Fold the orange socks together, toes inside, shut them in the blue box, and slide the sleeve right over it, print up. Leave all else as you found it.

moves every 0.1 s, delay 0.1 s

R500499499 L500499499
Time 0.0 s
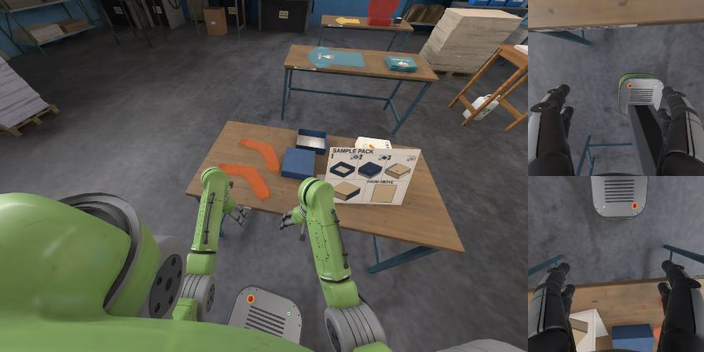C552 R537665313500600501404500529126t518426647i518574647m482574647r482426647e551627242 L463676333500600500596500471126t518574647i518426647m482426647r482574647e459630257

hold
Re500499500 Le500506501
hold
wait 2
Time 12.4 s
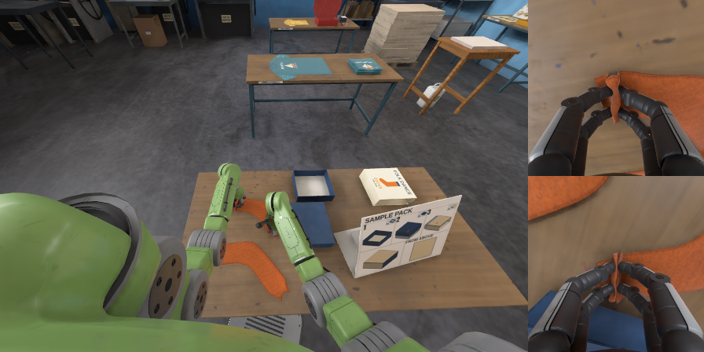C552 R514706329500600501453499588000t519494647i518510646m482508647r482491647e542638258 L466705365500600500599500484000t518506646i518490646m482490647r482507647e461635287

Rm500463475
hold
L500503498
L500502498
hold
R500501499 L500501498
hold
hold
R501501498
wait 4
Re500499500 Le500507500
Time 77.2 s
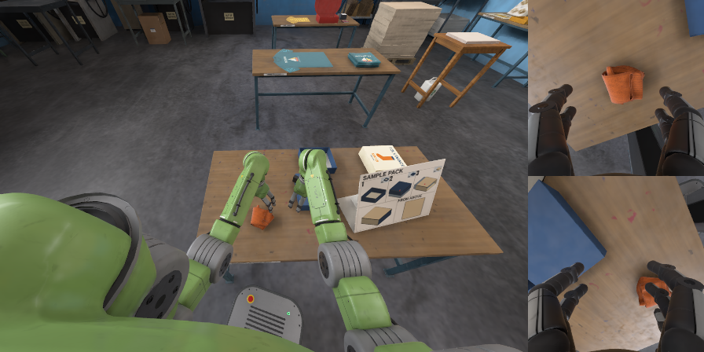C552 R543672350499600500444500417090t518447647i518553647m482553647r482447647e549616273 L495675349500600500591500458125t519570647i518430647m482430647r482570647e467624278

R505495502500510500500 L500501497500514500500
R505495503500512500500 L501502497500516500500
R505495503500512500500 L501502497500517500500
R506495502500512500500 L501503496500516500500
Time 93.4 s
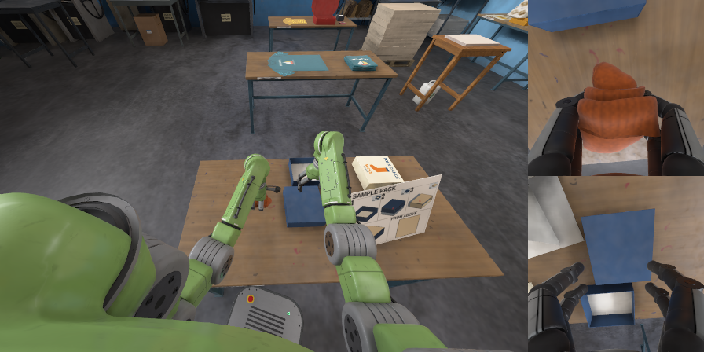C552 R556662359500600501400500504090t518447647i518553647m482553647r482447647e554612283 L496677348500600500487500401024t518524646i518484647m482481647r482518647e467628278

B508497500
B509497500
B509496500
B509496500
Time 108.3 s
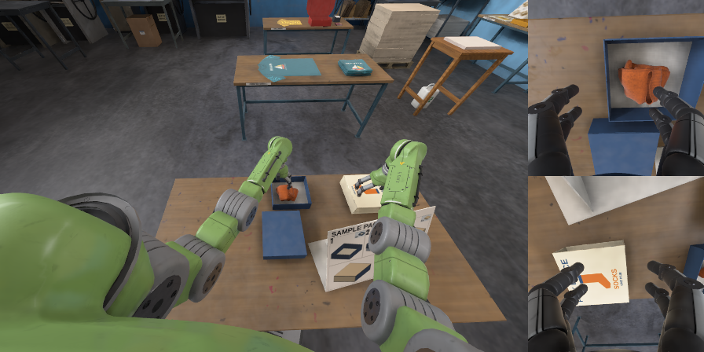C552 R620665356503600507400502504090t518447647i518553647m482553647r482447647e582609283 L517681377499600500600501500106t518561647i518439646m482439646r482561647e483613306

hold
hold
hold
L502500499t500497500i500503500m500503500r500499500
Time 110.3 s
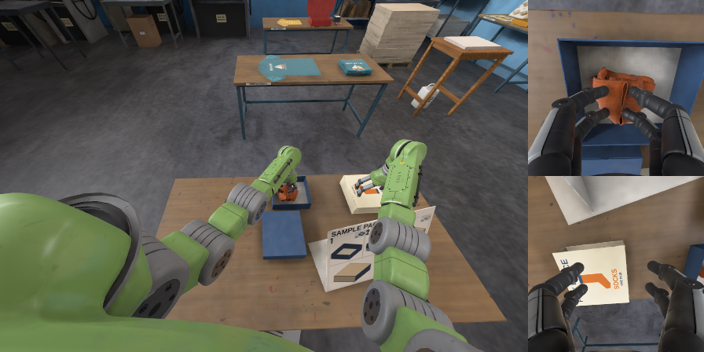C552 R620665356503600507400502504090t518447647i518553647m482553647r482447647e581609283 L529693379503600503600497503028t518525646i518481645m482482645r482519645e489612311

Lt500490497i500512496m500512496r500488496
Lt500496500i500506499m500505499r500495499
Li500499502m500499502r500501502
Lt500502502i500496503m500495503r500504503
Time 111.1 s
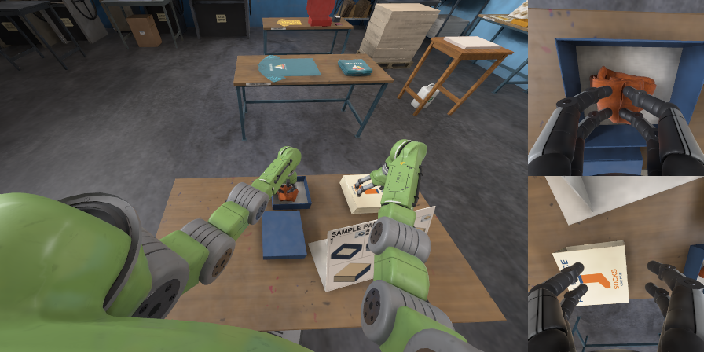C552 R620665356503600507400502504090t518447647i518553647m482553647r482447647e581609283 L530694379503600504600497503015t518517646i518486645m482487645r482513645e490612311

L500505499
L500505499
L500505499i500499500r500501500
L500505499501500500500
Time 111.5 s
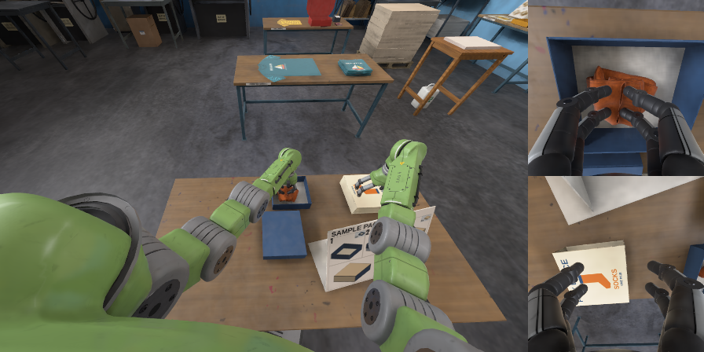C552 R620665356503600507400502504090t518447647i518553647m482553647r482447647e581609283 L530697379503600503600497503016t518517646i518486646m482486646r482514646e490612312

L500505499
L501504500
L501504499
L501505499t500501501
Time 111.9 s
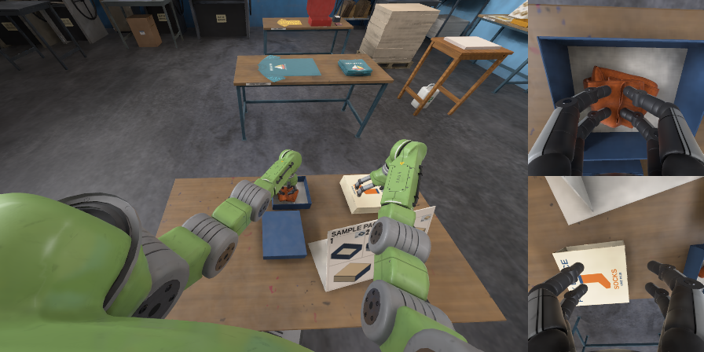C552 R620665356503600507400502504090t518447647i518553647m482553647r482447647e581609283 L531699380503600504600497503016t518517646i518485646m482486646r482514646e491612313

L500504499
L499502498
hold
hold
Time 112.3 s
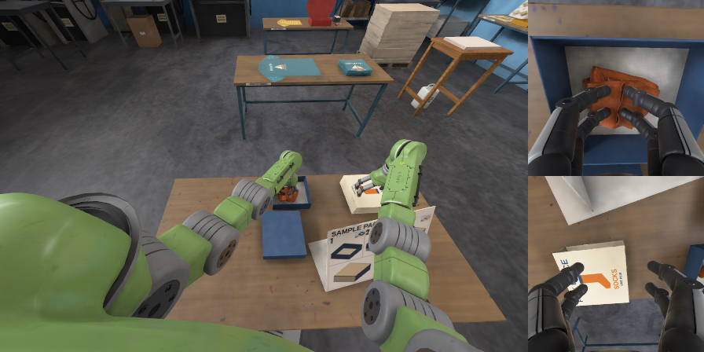C552 R620665356503600507400502504090t518447647i518553647m482553647r482447647e582609283 L531701380503600504600497503017t518518647i518485646m482486646r482514645e492611314

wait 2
R502499502501501500500t500496500i500504500m500504500r500496500 L499496498
R505500505503503500500t500490500i500510500m500510500r500490500 L499491498499500500500t500501500i500497501m500497501r500504501
R508501509504506500500t500488500i500515500m500514500r500486500 L498484499498500501500t500503500i500495501m500495501r500506501
R510503512505508499500t500489501i500514500m500513500r500487500 L497479499498500501500i500494501m500494501r500507501
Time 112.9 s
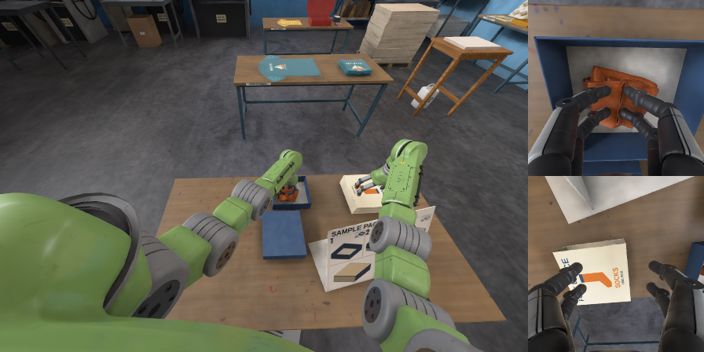C552 R621665357503600509400502506098t518443647i518556647m482557647r482443647e582609284 L531699380503600504600497503017t518518647i518485646m482485646r482514646e492611314

R512504515507509499500t500492500i500508500 L497478498498500501500
R513506515507510499500t500494500 L495481498498500502500
R514507515508511499500t500497499 L489485497498500501500
R513509514508511498500t500500499 L482489496e489505495
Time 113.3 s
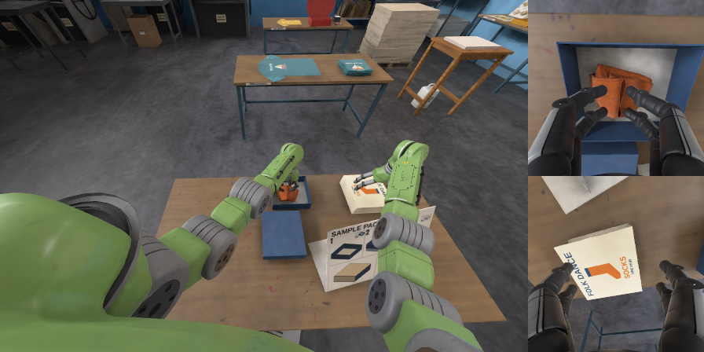C552 R626667364505599516402502520124t518430647i518570647m482570647r482430647e585608286 L530691380501600501600499503025t518521647i518479647m482480647r482521647e491608313

R511511512508511498500t500501500e504499503 L476492495
R510512512508511498500 L472494495e485509492
R510512511508510498500 L471498496
R509514509507509498500 L473504496
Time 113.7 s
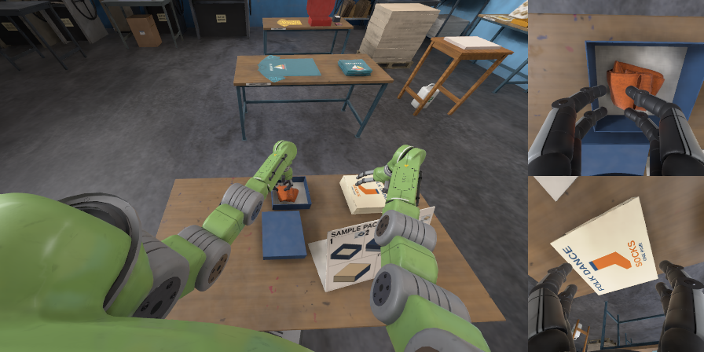C552 R632673370510596525407501536124t518430647i518570647m482570647r482430647e587608287 L521687378501600500600499503026t518521647i518479647m482479647r482521647e485612309

R510514510508508497500 L481509498
R509519508507507497500 L488516498
R505520504505505497500 L493519498
R501517501503503498500 L497518498
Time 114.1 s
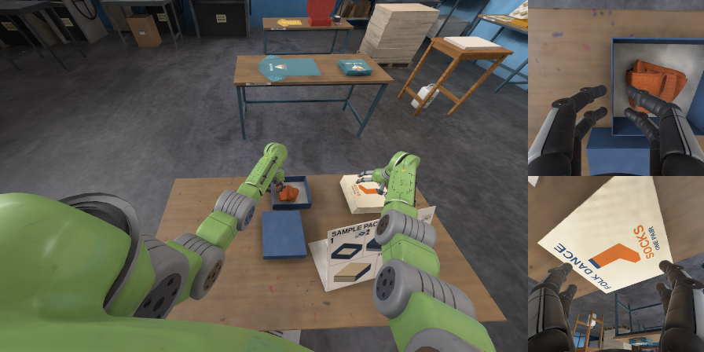C552 R637679375516593533412499547124t518430647i518570647m482570647r482430647e588609289 L513691378501600500600499503026t518521647i518479647m482479647r482521647e481615307

R499513498 L499515498
R499508498 L499510499
L499505499
hold
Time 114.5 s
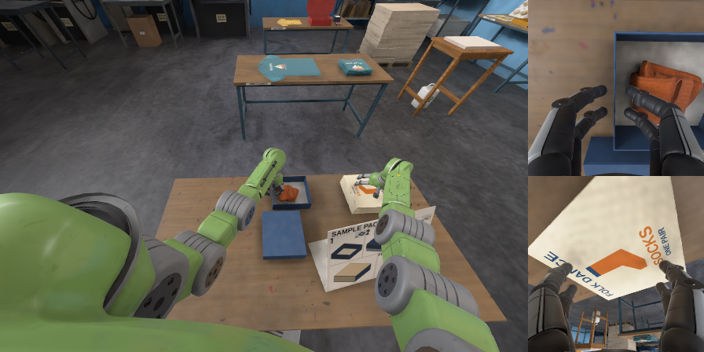C552 R638686375519592534413499549124t518430647i518570647m482570647r482430647e588609289 L512698377501600500600499503026t518521647i518479647m482479647r482521647e481617308

hold
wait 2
Lt500497500i500504500m500504500r500497500
Lt500495500i500506500m500506500r500495500
Lt500495500
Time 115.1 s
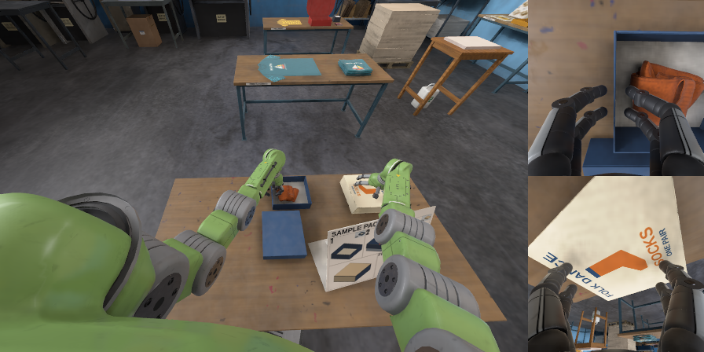C552 R638686375519592534413499549124t518430647i518570647m482570647r482430647e588610289 L513698377501600500600499503025t518520647i518480647m482480647r482521647e481617308

Lt500495500i500506500m500506500r500495500
Lt500495500i500506500m500506500r500495500
Lt500495500i500506500m500506500r500495500
Lt500495500i500506500m500506500r500495500
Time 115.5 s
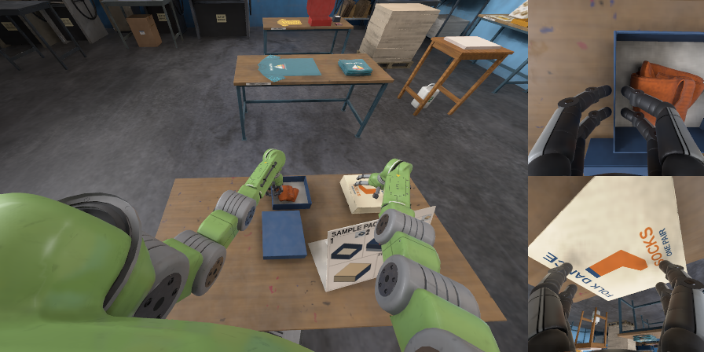C552 R638686375519592534413499549124t518430647i518570647m482570647r482430647e588610289 L513698377501600500600499503011t518514647i518487647m482487647r482515647e481617308

Lt500495500i500506500m500506500r500495500
Lt500495500i500506499m500506499r500495500
Lt500495500i500502499r500495500
Lt500499500i500503499m500503499r500497500
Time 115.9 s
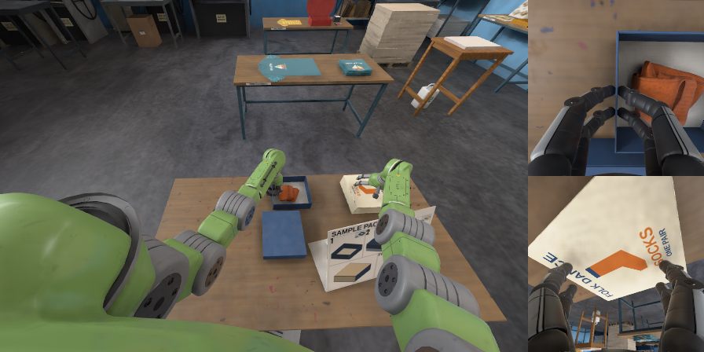C552 R638686375519592534413499549124t518430647i518570647m482570647r482430647e588610289 L513698377501600500600499503000t518508647i518492648m482493647r482509647e481617308

Lt500494497i500510496m500510496r500492497
Lt500489494i500518491m500518491r500486492
Lt500486492i500523488m500522488r500481489
Li500521489
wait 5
R498500498
R498501498
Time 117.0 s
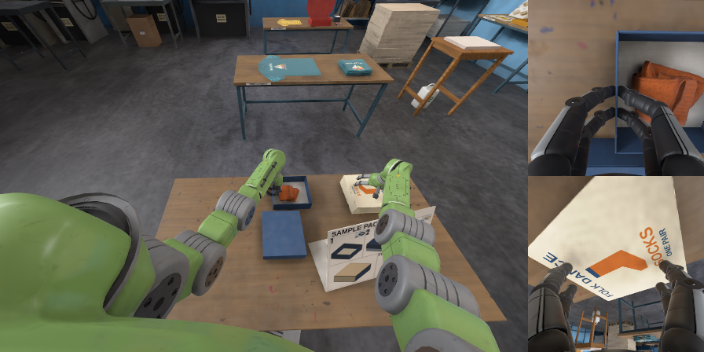C552 R638686375519592534413499549124t518430647i518570647m482570647r482430647e588610289 L513698377501600500600499503000t518507646i518494647m482494647r482507646e481617308

R499502498
R499502499
R499502498
R498501498
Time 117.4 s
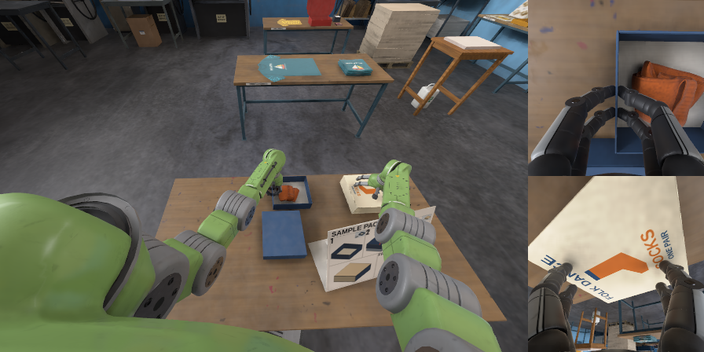C552 R638688375519592534413499549124t518430647i518570647m482570647r482430647e588609289 L513698377501600500600499503000t518507646i518494647m482494647r482507646e481617308

R498501497
R498501498
hold
hold
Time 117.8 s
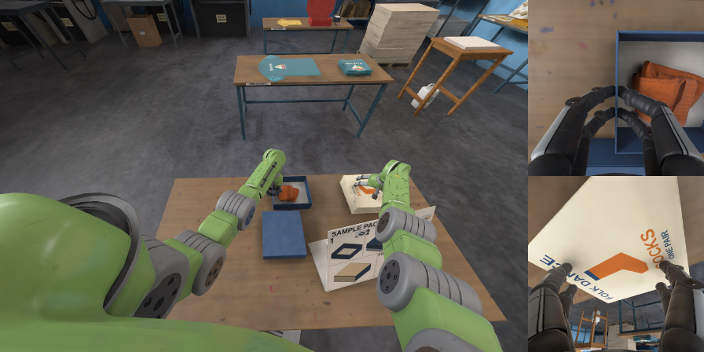C552 R638688376519592535413500549124t518430647i518570647m482570647r482430647e588608290 L513698377501600500600499503000t518507646i518494647m482494647r482507646e481617308

hold
hold
R496501497500499500500t500501500
R493501498500498500500
R488501498500496500500
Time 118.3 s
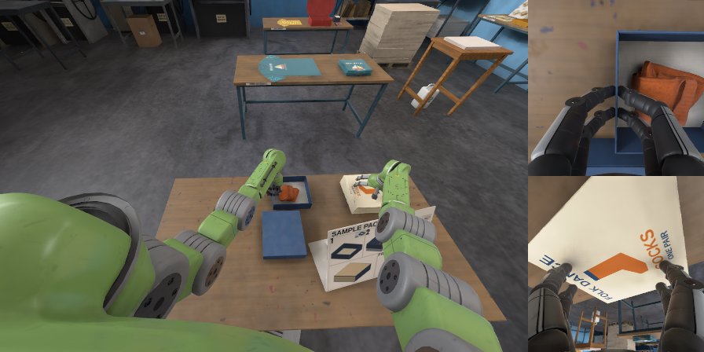C552 R637688376519592535412499548124t518429647i518570647m482570647r482430647e588609290 L513698377501600500600499503000t518507646i518494647m482494647r482507646e481617308

R483501498499494500500t501502500
R479501498498492501500
R476501499498491501500i500501499
R476501500498491501500
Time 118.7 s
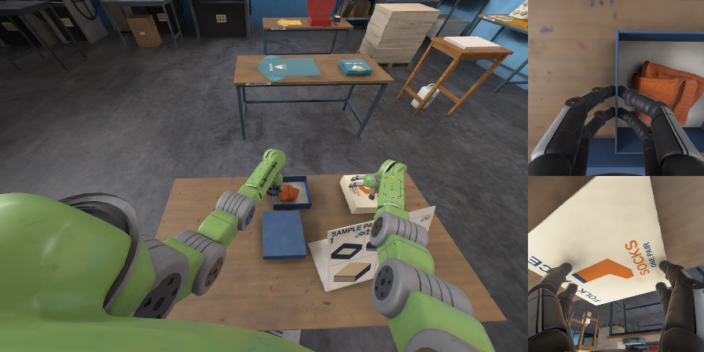C552 R631688376515593535408499540125t519429646i518570647m482570647r482430647e585612288 L513698377501600500600499503000t518507646i518494647m482494647r482507646e481617308

R477500500498490501500
R479500499498490501500t500503501i500500501
R481501499499491501500i500500501
R482500499499491501500
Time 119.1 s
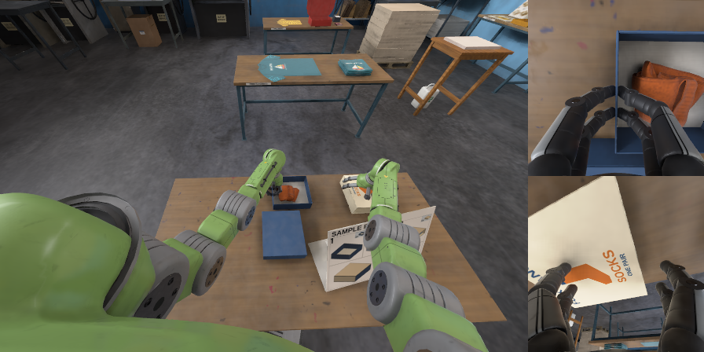C552 R622688376510594533404500527126t519429646i518571646m482570647r482430647e582614287 L513698377501600500600499503000t518507646i518494647m482494647r482507646e481617308

R482500499499490501500t500504502i500499500
R482500499499490501500
R482501499499490501500
R483501499499490501500
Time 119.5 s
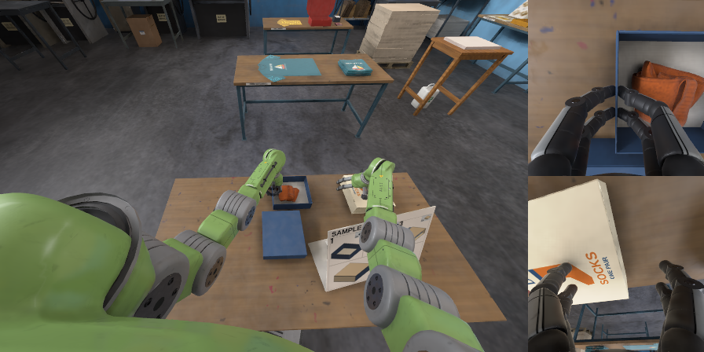C552 R614688377505594533401501513125t519429646i518570647m482570647r482430647e580616287 L513698377501600500600499503000t518507646i518494647m482494647r482507646e481617308

R484501499499491501500
R484501499499491501500
R485501499499490501500t500505502
R486501499498490501500
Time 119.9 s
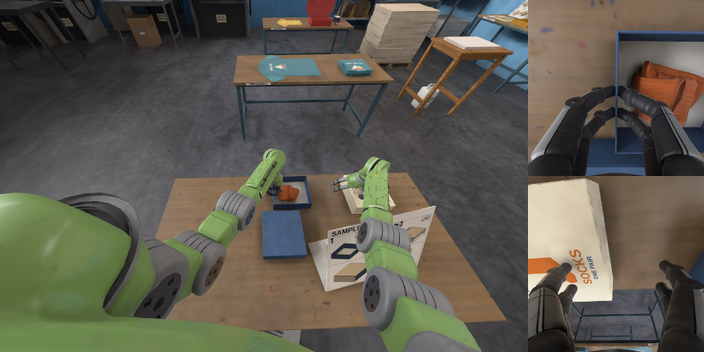C552 R609688377501595532400501500125t519429646i518570647m482570647r482430647e578616287 L513698377501600500600499503000t518507646i518494647m482494647r482507646e481617308

R486501499498490502500
R487501499499491502500t500506501
R489501499499492501500
R492501498499493501500
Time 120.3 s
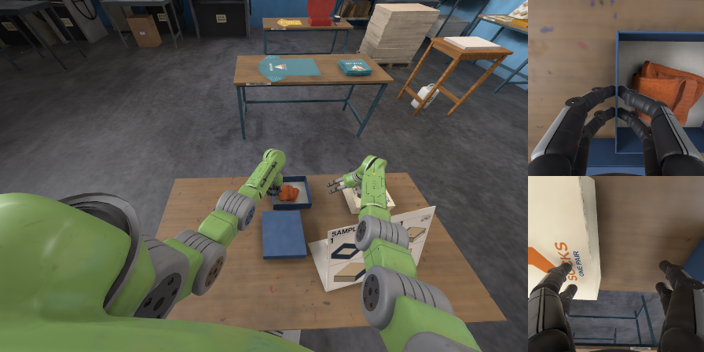C552 R603689377496596529401501485125t519429647i518570647m482570647r482430647e577615288 L513698377501600500600499503000t518507646i518494647m482494647r482507646e481617308

R494501498499494502500
R496501498
R497501498
Rt499505501
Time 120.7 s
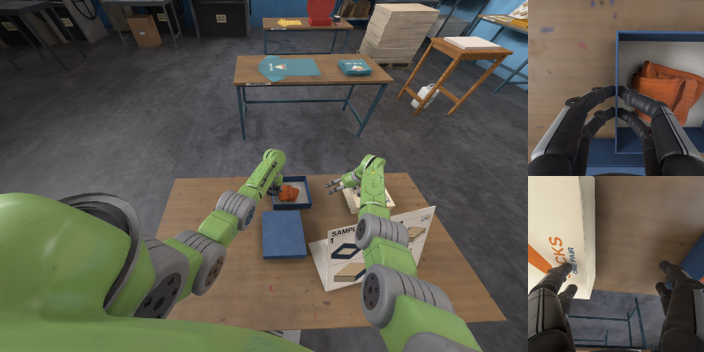C552 R602688377494596528402501479124t519430646i518570647m482570647r482430647e576615289 L513698377501600500600499503000t518507646i518494647m482494647r482507646e481617308

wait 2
R500495497500498500500t500507501i500495500m500496500r500505500
R500490496499496499500t500506501m500490500r500510500
R502484495498493498500t501503500i500495500
R504481493498491497500i500496499m500497499r500503499
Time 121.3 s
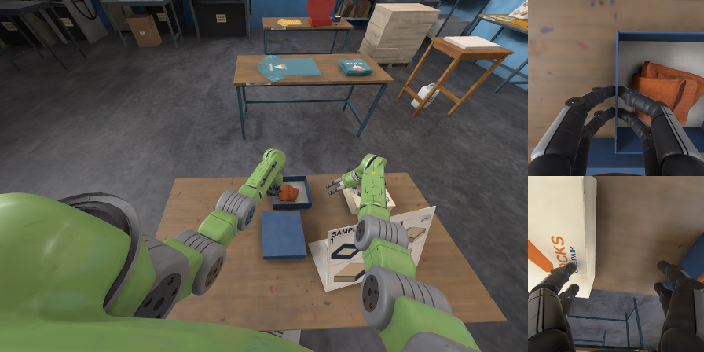C552 R602687377495596527403501476114t518436647i518566647m482565647r482435647e576615288 L513698377501600500600499503000t518507646i518494647m482494647r482507646e481617308

R505483491498489496500i500496499m500499499r500501499
R505488491498488496500t500501500i500497500
R505492491497487496500t500503499m500499500r500501500
R505493492497487496500t500504500i500492501m500492501r500507501
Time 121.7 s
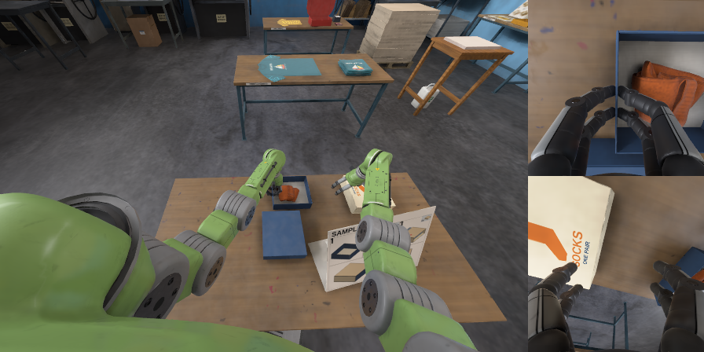C552 R604681374496597524408506461108t519437647i518561646m482561646r482440646e576614287 L513698377501600500600499503000t518507646i518494647m482494647r482507646e481617308

R504494492498487496500t500501499i500499500m500499500r500500501
R504495492498488496500t500501500m500501500r500499500
R504496492498489496500
R503497493498490497500i500502500
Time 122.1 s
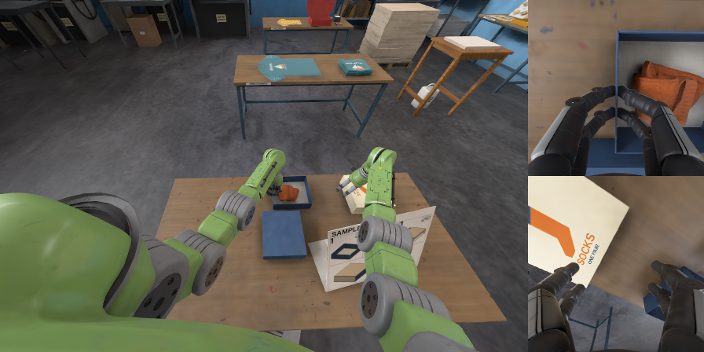C552 R606678371498598520418509443102t519440646i518558647m482558647r482441647e577613286 L513698377501600500600499503000t518507646i518494647m482494647r482507646e481617308

R502498494498492498500
R501499496499495498500
R500499498500497499500t500499500
hold
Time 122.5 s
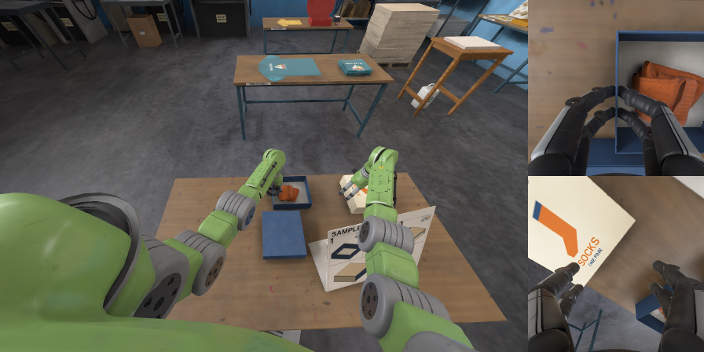C552 R607678369499599517426511434104t519441647i518560647m482560647r482440647e577613286 L513698377501600500600499503000t518507646i518494647m482494647r482507646e481617308

hold
hold
R499497498
R499493498e501492502 Le502495504
R499489499e501487503 Le502490505
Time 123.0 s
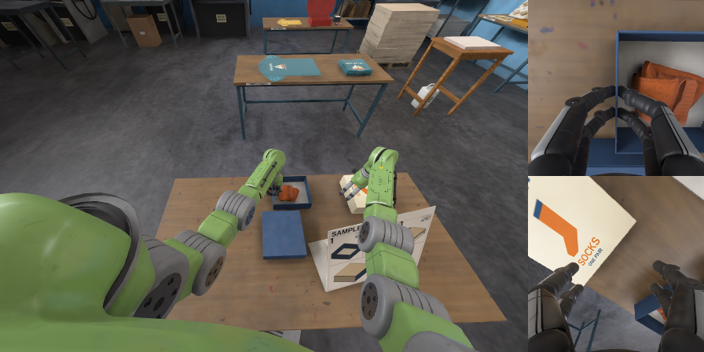C552 R607678369499599517427511433105t519440647i518560647m482560647r482440647e577613286 L513698377501600500600499503000t518507646i518494647m482494647r482507646e481617308

R499487499e501484503 Le502487505
R499488498e501486503 Le502488505
R499490498e501489503 Le502491504
hold
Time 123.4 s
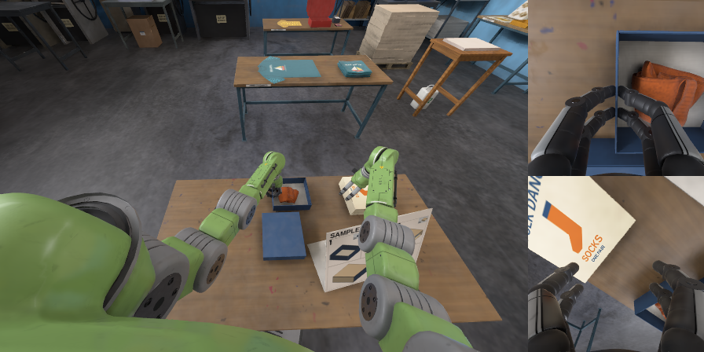C552 R607677369499598517427511433105t519440647i518560647m482560647r482440647e577612286 L513703377501600500600499503000t518507646i518494647m482494647r482507646e482617309

hold
hold
hold
B500499501
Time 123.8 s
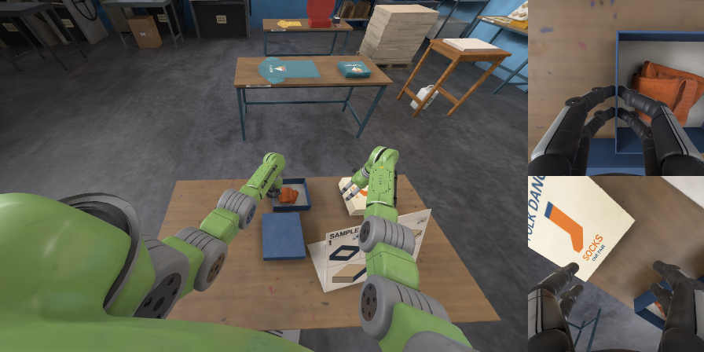C552 R607677369499599517427511433105t519440647i518560647m482560647r482440647e577612286 L513704377501600500600499503000t518507646i518494647m482494647r482507646e482617309

B500497502
L498498499 B501496503
L499498499500501500500 B501495504
L499499500 B501494505
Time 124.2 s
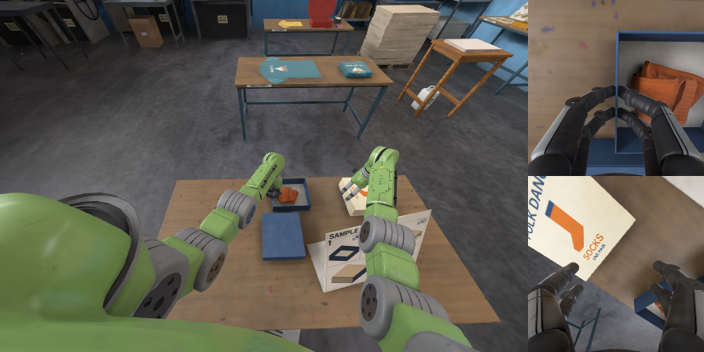C552 R608677369499599517427511433105t519440647i518560647m482560647r482440647e577612286 L513703377501600500600499503000t518507646i518494647m482494647r482507646e482617309

L498499500500501500500 B501492505
L498499499500502500500 B501491506
L498499499 B501490507
L498498499500501500500 B501490508
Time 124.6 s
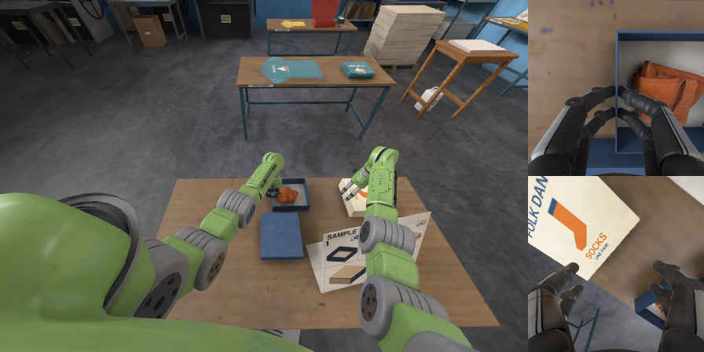C552 R607677369499599517427511433105t519440647i518560647m482560647r482440647e577612286 L512704378501600500600499500000t518507646i518494647m482495647r482507646e481617309

L497498500500502500500m500519490r500481490 B502489509
L497499500500502500500 B502487510
L497499500500502500500 B502486510
L497499500500502500500 B502486510
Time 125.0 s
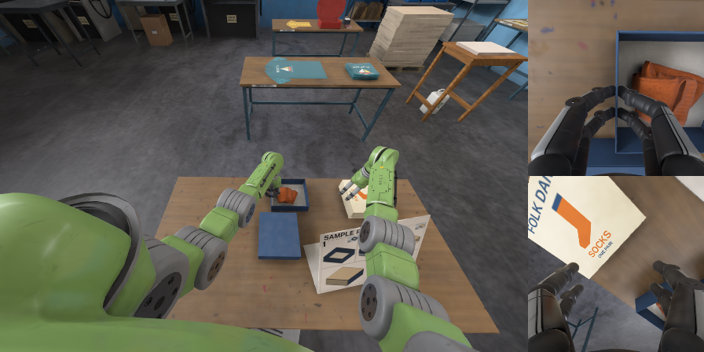C552 R608677369499599517427511433105t519440647i518560647m482560647r482440647e577612286 L511704378501600500600499498000t518507646i518494647m482494647r482507646e481617310

L497499500500502500500 B502485511
L497499500500502500500 B502485512
L496498501501503500500 B502484512
L496498501501503500500 B502484512
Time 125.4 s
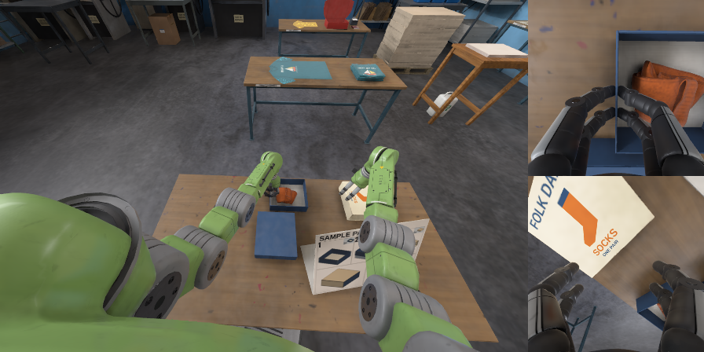C552 R607677369499599517427511433105t519440647i518560647m482560647r482440647e576612286 L510704379500600500600500494000t518507646i518494647m482494647r482507646e480617310

L496499501500503500500 B502483512
L497499501 B503483512
L497499501500502500500 B503483513
L497498501500503500500 B502484513
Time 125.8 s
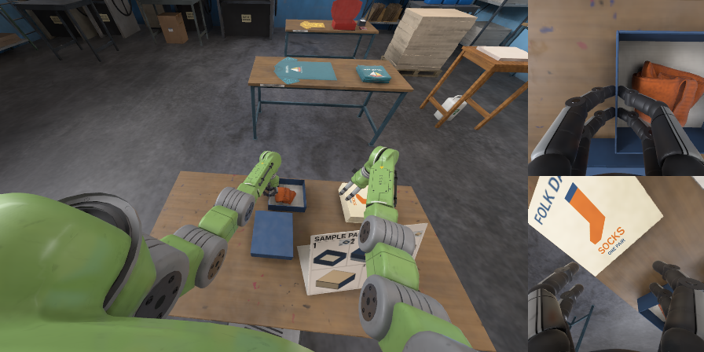C552 R608677369499599517427511433105t519440647i518560647m482560647r482440647e577612286 L509704380500600500600500491000t518507646i518494647m482494647r482507646e480617311

L497499500500503500500 B502484512
L496498500500503499500 B503483512
L496498500 B503483512
L497499501500502500500 B502484512
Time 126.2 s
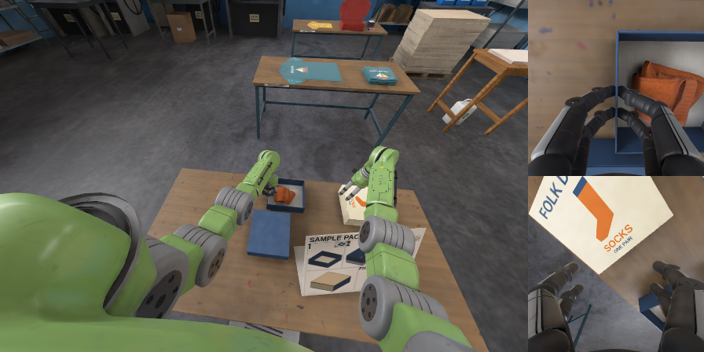C552 R608677369499599517427511433105t519440647i518560647m482560647r482440647e577612286 L507703381501600500599499486000t518507646i518494647m482494647r482507646e479617312

L497499501500503500500 B502485512
L497499501 B502485511
L496499501500502500500 B502486511
L497498500500502500500 B502486510
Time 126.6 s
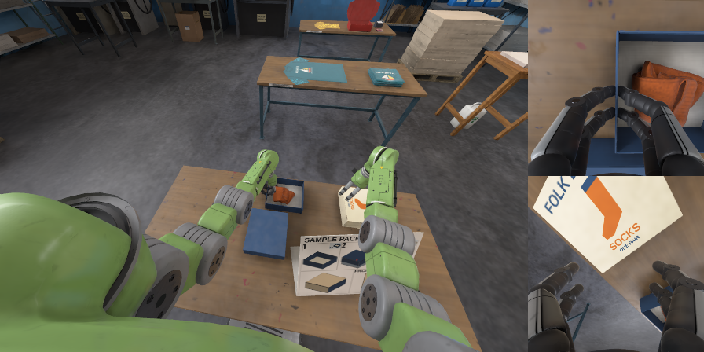C552 R607677369499599517427511433105t519440647i518560647m482560647r482440647e576612286 L506704382501600499599499483000t518507646i518494647m482494647r482507646e479616312

L497498500500502500500 B502487510
L497499500500502500500 B501488509
L498499500 B501489508
L498499500500501500500 B502490507
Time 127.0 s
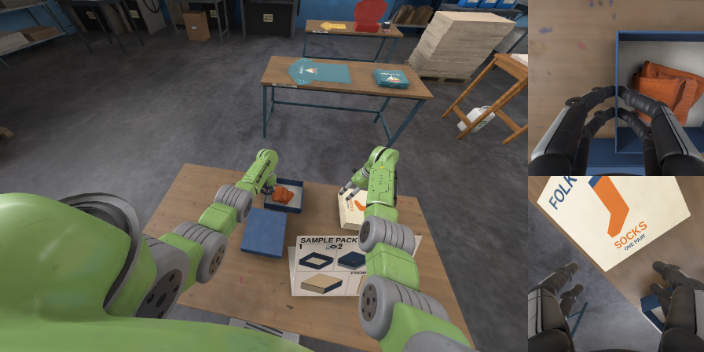C552 R607677369499599517427511433105t519440647i518560647m482560647r482440647e576612286 L505704382501600499598499480000t518507646i518494647m482494647r482507646e479616313

L498498500501502500500 B502491507
L497499500 B501492506
L497499499500501500500 B500493505
B501495504
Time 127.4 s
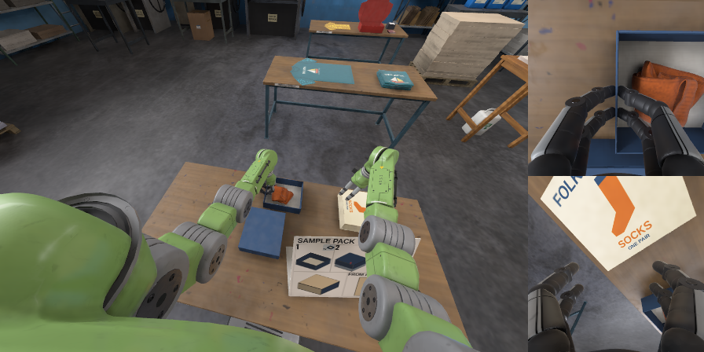C552 R607677369499599517427511433105t519440647i518560647m482560647r482440647e577612286 L505704383500600500598500478000t518507646i518494647m482494647r482507646e479616313

B501496503
L499499499
B500498501
R499499499
